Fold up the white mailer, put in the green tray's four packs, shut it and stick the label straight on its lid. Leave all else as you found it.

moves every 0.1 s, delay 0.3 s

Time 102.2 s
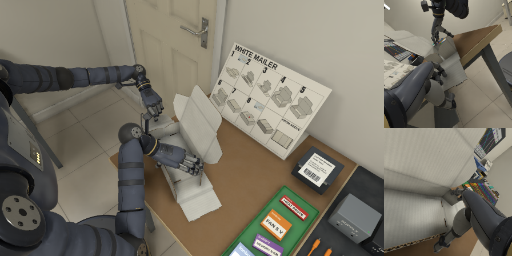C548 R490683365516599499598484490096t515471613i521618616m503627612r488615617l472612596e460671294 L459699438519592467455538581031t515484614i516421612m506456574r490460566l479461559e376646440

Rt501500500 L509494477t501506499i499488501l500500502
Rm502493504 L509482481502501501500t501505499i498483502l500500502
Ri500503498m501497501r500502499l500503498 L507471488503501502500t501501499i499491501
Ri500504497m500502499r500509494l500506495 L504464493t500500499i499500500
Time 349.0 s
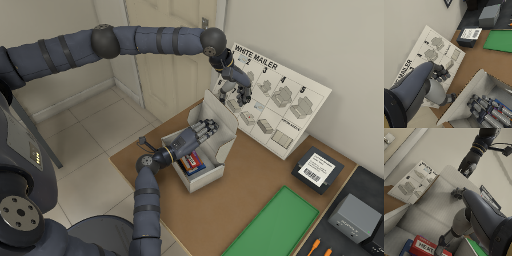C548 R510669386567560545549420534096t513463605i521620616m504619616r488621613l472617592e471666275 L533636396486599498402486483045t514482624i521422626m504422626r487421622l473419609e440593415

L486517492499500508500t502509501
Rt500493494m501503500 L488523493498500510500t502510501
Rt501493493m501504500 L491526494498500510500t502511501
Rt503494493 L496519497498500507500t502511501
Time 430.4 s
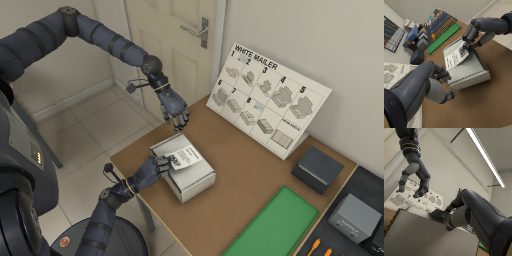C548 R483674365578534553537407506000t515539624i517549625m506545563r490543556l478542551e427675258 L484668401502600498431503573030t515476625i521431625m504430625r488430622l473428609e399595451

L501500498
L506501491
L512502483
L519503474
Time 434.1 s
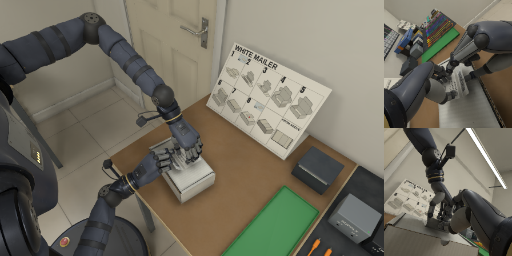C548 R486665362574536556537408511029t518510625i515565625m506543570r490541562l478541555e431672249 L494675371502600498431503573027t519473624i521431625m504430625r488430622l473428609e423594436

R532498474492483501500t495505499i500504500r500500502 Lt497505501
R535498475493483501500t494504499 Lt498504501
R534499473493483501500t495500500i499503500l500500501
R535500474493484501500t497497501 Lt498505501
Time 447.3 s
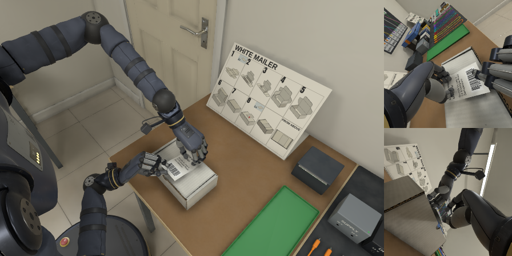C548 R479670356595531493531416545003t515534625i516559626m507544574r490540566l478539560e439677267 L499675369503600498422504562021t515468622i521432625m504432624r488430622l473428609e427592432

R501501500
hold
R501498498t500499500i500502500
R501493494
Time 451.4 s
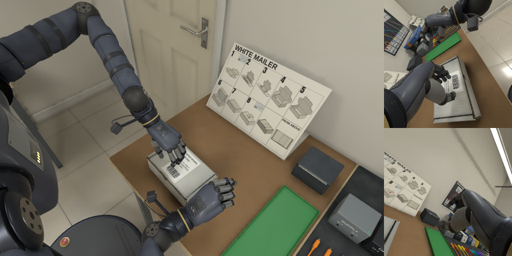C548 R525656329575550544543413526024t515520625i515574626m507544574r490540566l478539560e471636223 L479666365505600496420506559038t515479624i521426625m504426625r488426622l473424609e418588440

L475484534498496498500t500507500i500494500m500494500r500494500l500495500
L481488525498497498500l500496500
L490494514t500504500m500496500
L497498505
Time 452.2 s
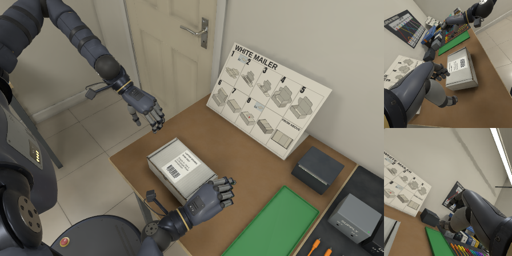C548 R525656330575550544543413526024t515520625i515574626m507544574r490540566l478539560e471636223 L463655388512599493415514551060t515491624i521416625m504416625r488416622l473413609e383581455

L532512487502504503500t500496500m500503500r500503500l500502500e544493486
L540514485502505503500t500495500i500505500m500509500r500505500l500503500e552492479
L543516483502505503500t500496500i500505500m500505500r500505500l500503500e553493475
L542516483502504503500t500492500i500505500m500508500r500505500l500507500
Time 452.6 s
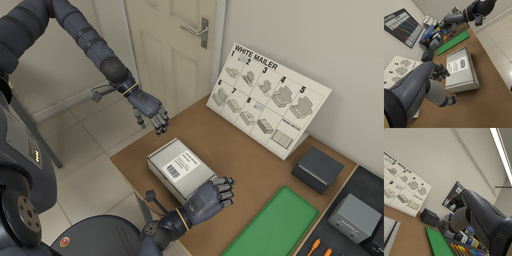C548 R525656330575550544543413526024t515520625i515574626m507544574r490540566l478539560e471636223 L470658385509599494417511554052t515486624i521419625m504417625r488420622l473418610e394579452

L540517483503505503500t500496500i500504500r500506500l500509500
L539516483502505502500t500497500i500504500m500505500r500506500l500503500
L532516484501503501500t500497500i500504500m500504500l500503500
L523516487t500496500i500504500m500503500l500502500
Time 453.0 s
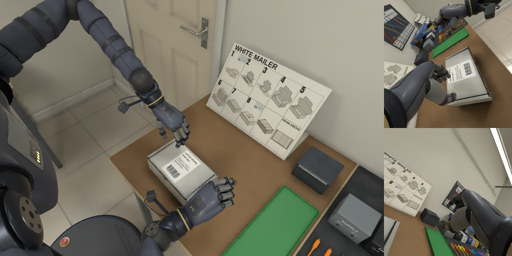C548 R525656330575550544543413526024t515520625i515574626m507544574r490540566l478539560e471636223 L488665378504600497420505560039t515480624i521425625m504426625r488425622l473424610e416578440

L514515490t500494499
L509515492t501485497i500507499m500505499
L505514496t500498500i500501500m500501500
L502513499t500504501
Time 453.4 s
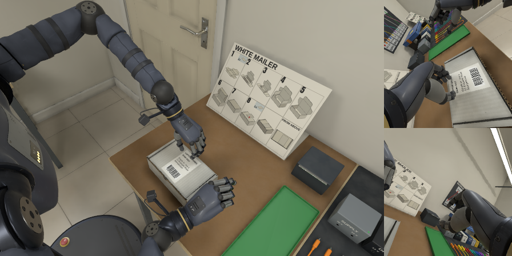C548 R525656330575550544543413526024t515520625i515574626m507544574r490540566l478539560e471636223 L499672371502600498422503562031t515476624i521430625m504430625r488430622l473427610e426586433

L500508501m500498501
Lt498508501m500498500
Lt498509501
Lt498510502
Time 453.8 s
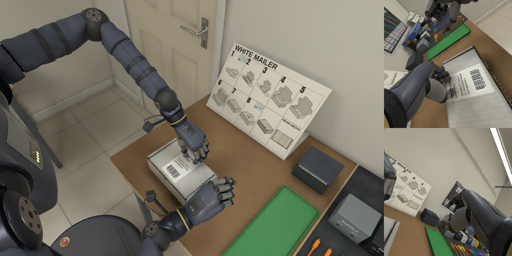C548 R525656329575550544543413526024t515520625i515574626m507544574r490540566l478539560e471636223 L500675370503600498422504562023t516470623i521431625m504432625r488430622l473428610e428589431

Lt498511503m500498501
Lt498511503
L498506502t498512503
L498497502t498513502m500501500
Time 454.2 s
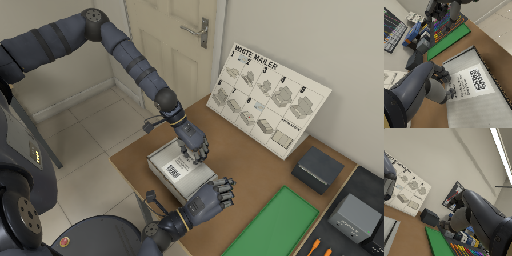C548 R525656329575550544543413526024t515520625i515574626m507544574r490540566l478539560e471636223 L500675370503600498422504562025t516471623i521431625m504431625r488430622l473428610e428589431

L497487504t498517502i500497501m500498500r500498500l500498500
L489479509500499499500t499511500i500497500
L477477514499498498500t501500499i500496500m500497500r500496500l499497500
L466479519498497498500i500496500m500496500r500496500l499496500
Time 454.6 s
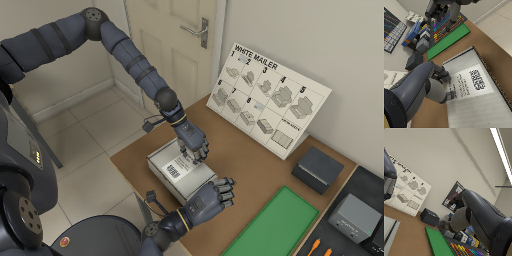C548 R525656330575550544543413526024t515520625i515574626m507544574r490540566l478539560e471636223 L500673370502600498422503562037t514482626i521430625m504430626r488430622l473427610e427587432

L461481523498496498500t501498499i500495500m500495500r500495500l500495500
L460483525498495498500t501502500i500495500m500494500r500495500l500494500
L459484524498495498500t501502500m500496500
L459483524498496498500t500505500i500494500m500495500r500494500l500494499e448494523
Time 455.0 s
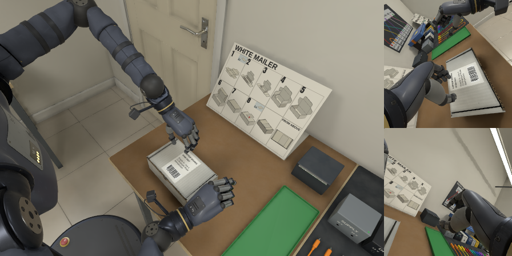C548 R525656329575550544543413526024t515520625i515574626m507544574r490540566l478539560e471636223 L488664378506600496419507559043t514483625i521425625m504425626r488425622l472423610e414579441

L460483523498496497500t500503500i500497500m500497500r500496500l500497500e446492519
L467486519499497498500t500505500i500495500m500495500r500495500l500496500e455496513
L475490514499498499500l500497500e464502509
L487495508e479503505
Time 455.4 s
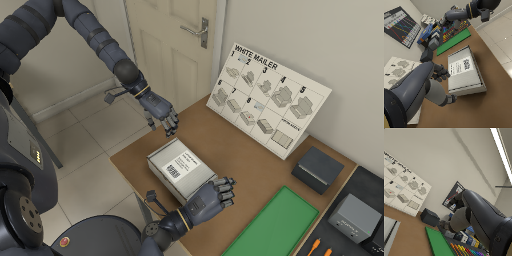C548 R525656330575550544543413526024t515520625i515574626m507544574r490540566l478539560e471636223 L471657388511599494416512553053t515487624i521419625m504419626r488418622l473416609e391577452

hold
hold
hold
hold
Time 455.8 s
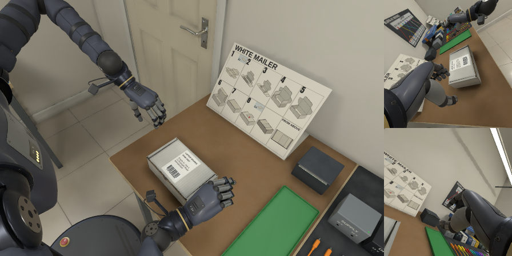C548 R525656330575550544543413526024t515520625i515574626m507544574r490540566l478539560e471636223 L464654393512599493415514551059t515490625i521416625m504416626r488416622l473413609e381578455

hold
hold
hold
hold
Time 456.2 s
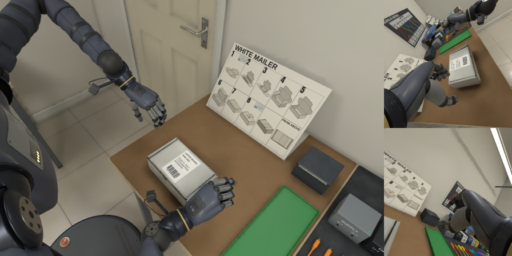C548 R525656330575550544543413526024t515520625i515574626m507544574r490540566l478539560e471636223 L464654392512599493415514551059t515490625i521416625m504416626r488416622l473413609e381578455

hold
hold
hold
hold
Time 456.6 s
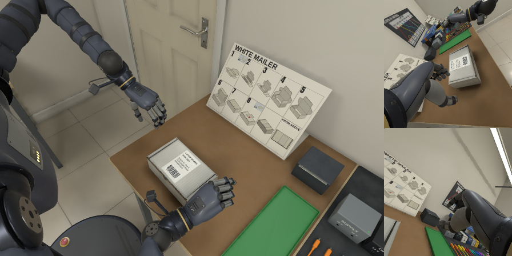C548 R525656330575550544543413526024t515520625i515574626m507544574r490540566l478539560e471636223 L464654392512599493415514551059t515490625i521416625m504416626r488416622l473413609e381578455

hold
hold
hold
hold
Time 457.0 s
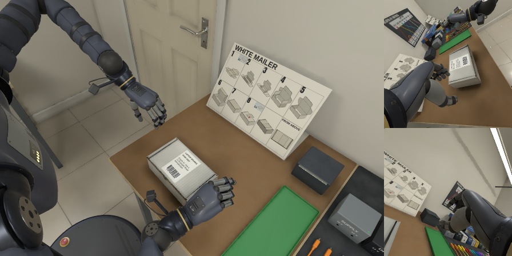C548 R525656330575550544543413526024t515520625i515574626m507544574r490540566l478539560e471636223 L464654392512599493415514551059t515490625i521416625m504416626r488416622l473413609e381578455

done
